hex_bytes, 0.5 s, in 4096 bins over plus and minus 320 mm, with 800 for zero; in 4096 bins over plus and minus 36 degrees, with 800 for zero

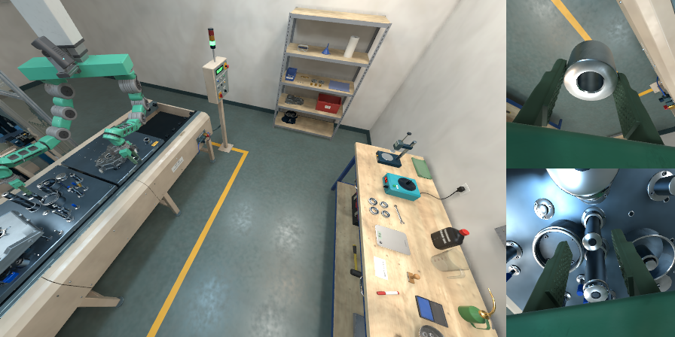R -1583 1098 632, -7 99 -13, -89 0 46, 50. L -842 964 847, 11 99 3, -30 0 95, 57. Base. Camera 1299, 2 78 63, 100 -3 0

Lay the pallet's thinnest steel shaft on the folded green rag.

7E78078CE8008008008448008008008008008008A8800800800
